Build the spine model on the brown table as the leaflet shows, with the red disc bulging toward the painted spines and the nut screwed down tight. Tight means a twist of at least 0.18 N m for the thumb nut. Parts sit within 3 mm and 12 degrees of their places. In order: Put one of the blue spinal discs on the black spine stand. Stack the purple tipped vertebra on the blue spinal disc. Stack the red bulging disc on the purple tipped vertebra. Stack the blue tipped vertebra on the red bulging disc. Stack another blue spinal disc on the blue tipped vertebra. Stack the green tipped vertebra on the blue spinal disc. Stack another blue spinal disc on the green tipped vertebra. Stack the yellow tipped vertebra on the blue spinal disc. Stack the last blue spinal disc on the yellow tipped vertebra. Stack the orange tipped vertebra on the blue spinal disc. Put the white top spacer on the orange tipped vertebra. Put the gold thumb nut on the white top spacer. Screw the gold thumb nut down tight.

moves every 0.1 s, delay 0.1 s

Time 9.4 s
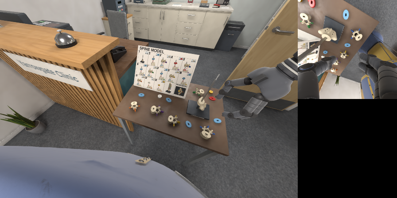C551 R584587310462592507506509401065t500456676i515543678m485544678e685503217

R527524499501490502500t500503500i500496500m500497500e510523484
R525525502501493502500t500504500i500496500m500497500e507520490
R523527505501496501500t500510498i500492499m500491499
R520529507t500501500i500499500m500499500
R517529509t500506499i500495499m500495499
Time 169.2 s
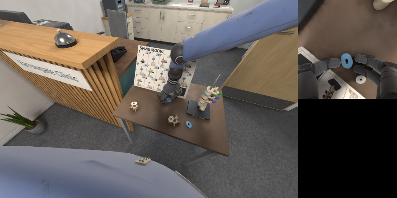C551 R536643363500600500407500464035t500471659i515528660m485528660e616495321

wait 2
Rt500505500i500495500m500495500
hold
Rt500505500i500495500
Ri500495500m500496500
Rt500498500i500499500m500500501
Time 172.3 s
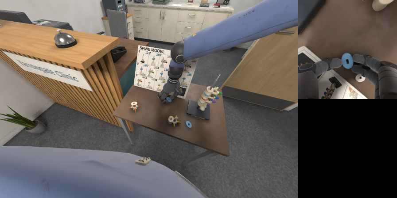C551 R536641363500600501407500464025t500475658i515522660m485522660e617493320

R499490500
R499492500
R498494499t500503500i500497499
hold
hold
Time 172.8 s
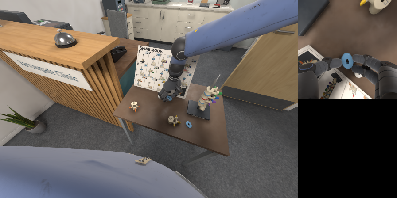C551 R536637363500600500407500464024t500475659i515522660m485522660e617491319

R499499500
hold
hold
hold
R499494500500501500500
R499489500500502500500
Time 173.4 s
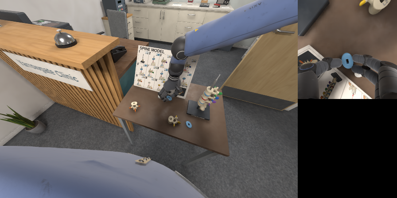C551 R536636363500600500407500464024t500475659i515522660m485522660e617491319

R499483499500503499500e500491495
R499478499500504499500e500486492
R500472499499505500500e502484489
R500468499499506500500e504483487
R500465500500507500500e504482486
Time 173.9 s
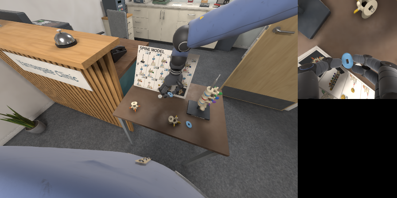C551 R537621362500600500404500474024t500475659i515522660m485522660e618482313

R500466499500507500500e503483486
R499466499500507500500
R499467497499508500500
R500467496499508499500
R501466497500508499500e502483485
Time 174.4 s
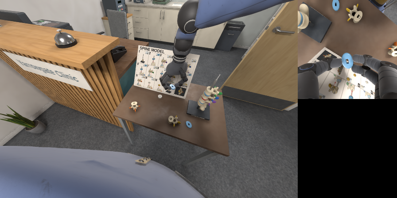C551 R537603361500600500401500488024t500475659i515522660m485522660e619473305

R502466497500509500500e503483484
R503466496499509500500e504485484
R504467497499509500500e504487484
R504468497500509500500
R507468495500509499500
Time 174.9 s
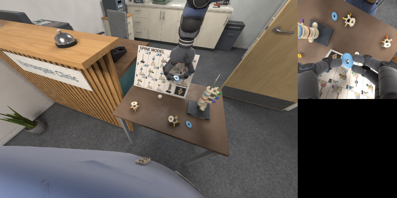C551 R540587360500600501400500504024t500475659i515522660m485522660e622464295

R510468494499509499500
R512470494499509500500
R514472493500509500500e510489479
R516472492500509500500e510488477
R518473490500509499500
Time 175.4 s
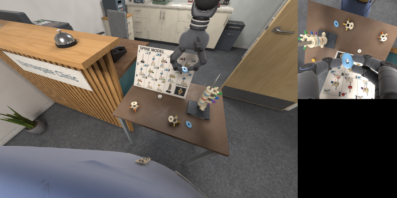C551 R548570356500600501403500522024t500475659i515522660m485522660e627457283

R520476490499509499500
R522480490499510500500
R525486489499511500500
R528493488500512499500e518501479
R529499487499511498500e516502481
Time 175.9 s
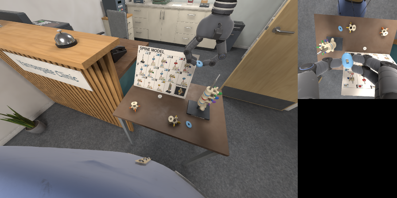C551 R561563351500600500408500540024t500475659i515522660m485522660e636456271

R528501487498510498500t500504498m500498500e510496479
R528504488498510498500e505491478
R527506488498509498500e507495482
R523508489498507498500e511503489
R519508492498505499500e511506494
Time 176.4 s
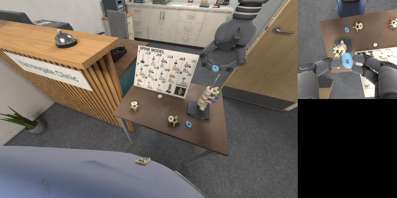C551 R577566344502600497417503555024t500475659i515522660m485522660e641454261

R513506495499504499500
R507503497
R503502497500501499500
R500500498499501499500
R500499499
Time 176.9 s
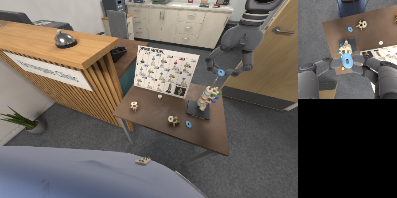C551 R581568342503600495419505559024t500475659i515522660m485522660e643456260

hold
hold
hold
R499500500501500500500
hold
R498501500501500500500
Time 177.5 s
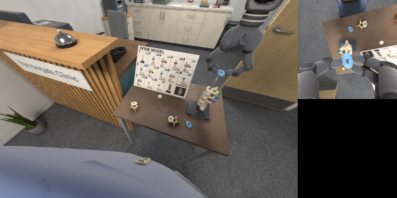C551 R582569342503600496419505559024t500475659i515522660m485522660e643456260

R498501500
R499501499
R499501499
hold
R498501500
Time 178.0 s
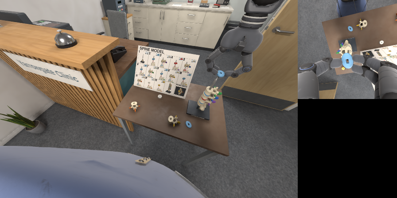C551 R582570343503600496419504559024t500475659i515522660m485522660e644457260

R498502499
R499502499
R499502499
R499503499
R499504499
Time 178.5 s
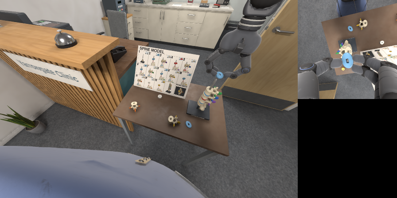C551 R582572342503600496419504559024t500476658i515522660m485522660e644458261

R499504500
R499504500
R499504499
R498504499
R498504499
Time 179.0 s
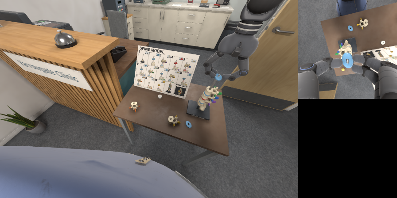C551 R582575342503600496419504559024t500476658i515522660m485522660e645459262

R499504500
R499504500
R498504500
R498503499e501501500
R499503499
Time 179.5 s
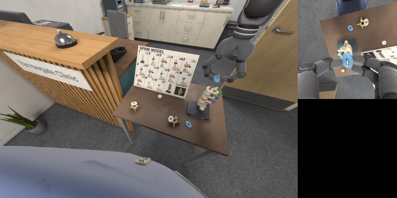C551 R581577342503600496419504559024t500476658i515522660m485522660e645460263

R499503500
R498503500
R498503500
R498503499
R498504499
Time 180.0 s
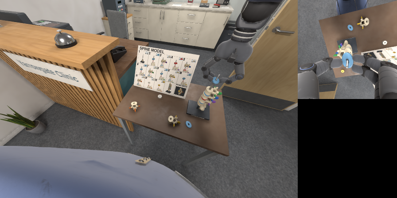C551 R581580343503600496419504559024t500476658i515522660m485522660e646461264

R498504500
R498504500
R499505500
R499505499
R499505499
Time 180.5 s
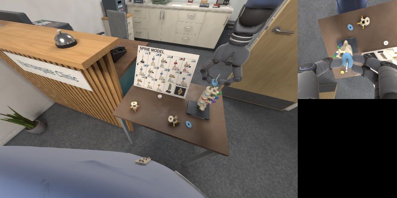C551 R581583343503600496419504559024t500476658i515522660m485522660e647463266

R499504499
R499504499
R499504499
R499505500
R499505500
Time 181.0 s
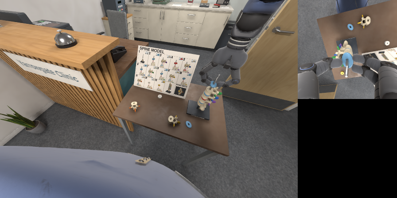C551 R582586343503600496419504559024t500476658i515522660m485522660e647465267

R499505500e501502501
R498504499
R498504499t500502499i500496498
R498504500
R498504500
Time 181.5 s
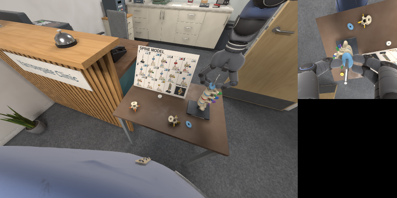C551 R581589343503600496419504559024t500476658i515522660m485522660e647465268

R498504499
R499505499
R499505499501500500500
R499504499
R499502499
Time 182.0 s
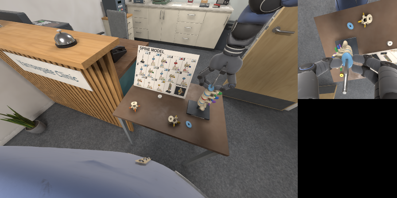C551 R581592343503600497419504559024t500475658i515522660m485522660e648467269

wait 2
Ri500497499
Rt500501500i500499500m500499500
Rt500499500i500501500m500501500
Rt500498500i500502500m500502500
Rt500496500i500504500m500504500
Rt500496500i500504500m500504500
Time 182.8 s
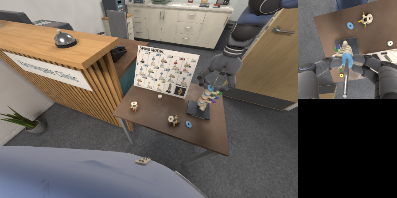C551 R581592342503600497419504559027t500474658i515523660m485523660e648467269

Ri500504500m500504500
R498499500
hold
hold
hold
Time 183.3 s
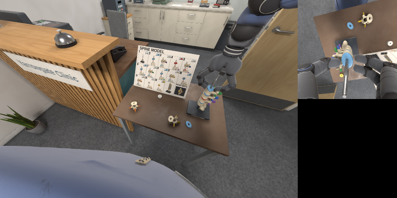C551 R581592343503600497419504559034t500471658i515528660m485528661e648467269

hold
R499495499
R499490499t500498501i500502500m500502500
R499484499
R498481500t500498500i500502500m500502500
R498483500e496491494
R498488500e496493496
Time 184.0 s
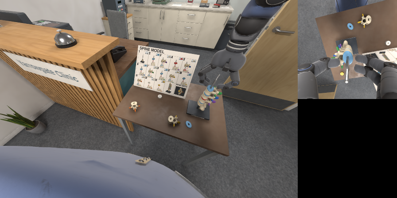C551 R581586342503600497419504559038t500469659i515530660m485530661e647464266

R499493500t500499500e499498498
Re501502500
hold
hold
Ri500501500m500501500
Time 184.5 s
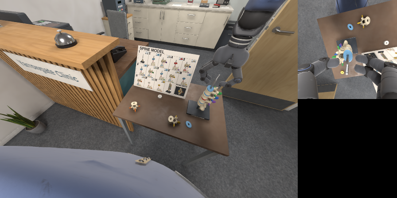C551 R581584342503600497419504559039t500468659i515530660m485530661e647463265

Rt500493507i500508506m500508506
Rt500475517i500526516m500526516
Rt500455519i500546518m500546518
Rt500454511i500549510m500549510
Rt500471502
Rt500483497i500515498m500515498
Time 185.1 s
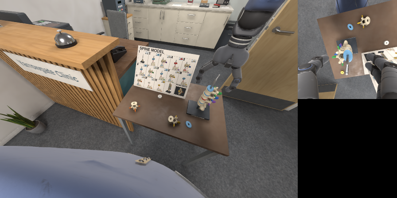C551 R581584342503600497419504559141t500419679i515582680m485582680e647463265

hold
hold
R498493499500499500500t500498499m500500499
R498488499500498500500t500501500i500499500m500499500
R499482499501497500500t500504501i500497501m500498501
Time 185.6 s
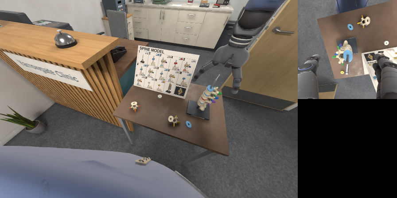C551 R581582342503600497419504558152t500408677i515590678m485590678e646462264

R499478499501495501500t500503500i500497500m500496500
R497472497501492501500t500504500i500495500m500495500e498489483
R494469495502489500500t500504499
R489472492502486500500t500504500i500496500m500496500
R485478490501485500500t500507500i500492500m500492500
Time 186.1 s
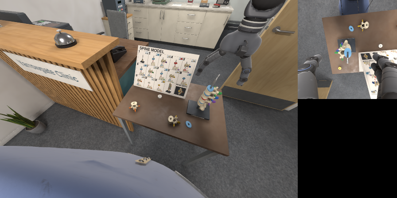C551 R580568341502600500411501545147t500414677i515584678m485584678e645455256

R483483490501484500500t500503501i500499500m500499500
R482486490501484500500t500503501i500498500m500499500e496492491
R481489490501484500500t500503499i500495499m500496499e496493492
R479493490501484500500t500509499i500489499m500489499e497495495
R479498490501484501500t500509499i500489500m500489500e499498498
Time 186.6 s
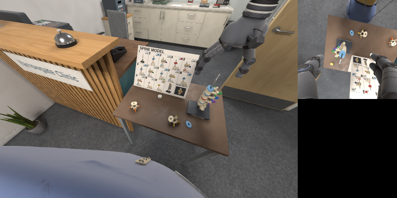C551 R570561335501600504401501513128t500423677i515573678m485574678e641450252

R479502491502484501500t500509500i500488500m500488500
R479506491502484500500t500506500i500495500m500494500
R478509491502485500500t500506500i500493500m500492500
R477511491502485501500t500507500i500495500
R476513492503484501500t500508500i500491500m500491500e501504507
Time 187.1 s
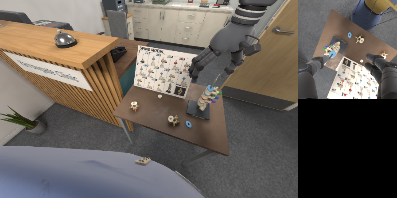C551 R558565331499600508401501483104t500435677i515561678m485561678e640450254

R477516492503484501500t500508500i500495500m500495500e501504509
R476518492502484502500t500508500i500492500m500492500e502507512
R476520493502484502500t500507500i500495500m500495500
R478523493503484502500t500507500i500492500m500492500
R479525493503484502500t500507500i500495500m500495500
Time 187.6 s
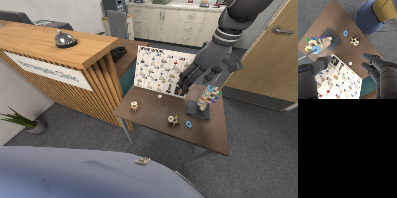C551 R547575328495599511410500456084t500445677i515552678m485552678e638453262

R480525493502484502500t500511500i500492500m500492500e503513518
R483527494502484502500t500505500i500495500m500495500e503514519
R486529495502485502500t500505500i500495500m500495500e505517520
R490531494502486502500t500505500i500495500m500495500e507521521
R492533495501487502500i500495500m500495500e508524522
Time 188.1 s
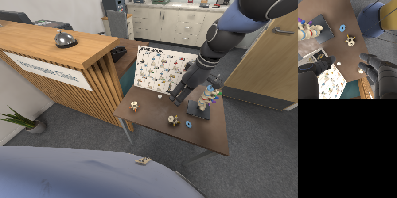C551 R538592324488599513428500430064t500456677i515543678m485543678e638460274

R494533496501489502500t500501500i500499500m500499500e508525522
R495533496501490501500t500504499i500497499m500497499e507525522
R496533497501491501500t500502500i500497500m500497500e505525522
R496533497501492501500t500503500i500498500m500498500e505526522
R497532497501493501500t500500501i500499500m500499500e505526520
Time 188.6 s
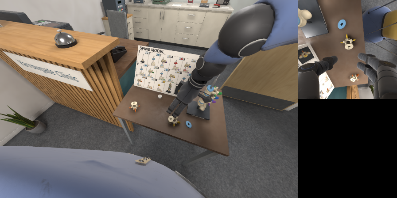C551 R536609323484598511442500419056t500461677i515539678m485539678e640473287

R497532498501494501500t500503500i500498500m500498500
R497528499501495500500t500500499i500499500m500499500
R498522499501496500500t500500499
R498515499t500499500
R499510499500499500500
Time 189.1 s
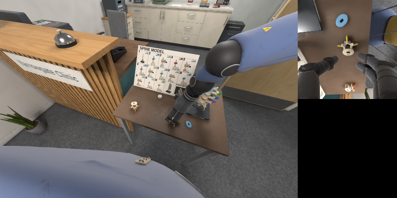C551 R535625322482598510450500413054t500462676i515538678m485538678e641484296

R500506500500499500500
R499502500
R499500499
hold
hold
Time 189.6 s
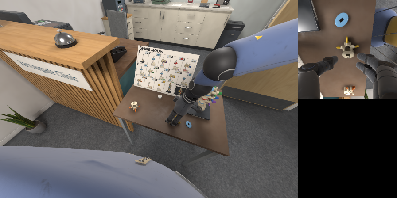C551 R535627322482598510451500413054t500461677i515538678m485538678e641486297

hold
R499503500
R499506500e501505503
R499510500i500499500m500499500e500507505
R499513500
R499514499
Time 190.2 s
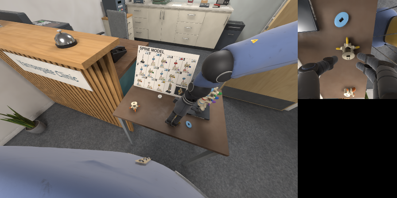C551 R535632322482598510451500413053t500461677i515537678m485537678e641489300

R499513500t500501500
R499510500
R499506500
R499503499
hold
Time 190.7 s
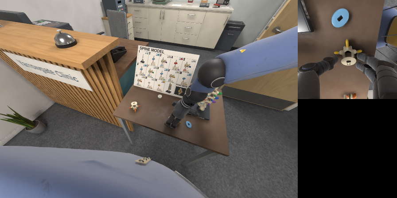C551 R535637322482598510451500413052t500462677i515537678m485537678e641494303

R499500499
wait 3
Rt500505500i500495500m500495500
hold
Rt500505500
Rt500505500i500496500m500496500
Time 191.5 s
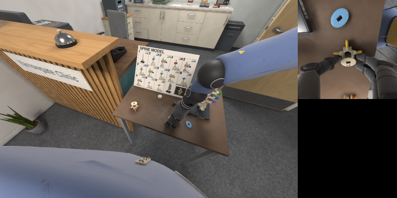C551 R535637322482598510451500413043t500467677i515533678m485533678e641494303

Rt500505500i500496500m500496500
Rt500505500i500496500m500496500
Rt500505500i500496500m500496500
Rt500501500i500501500m500501500
Rt500504498i500497499m500497499
Rt500509497i500494498m500494498
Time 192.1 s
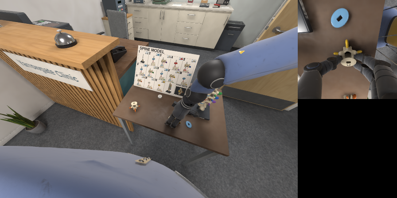C551 R535637322482598510451500413036t500471677i515530678m485530678e641494303

Rt500512496i500491498m500490498
Ri500491498m500491498
Ri500491498
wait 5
R499495500
R499489500
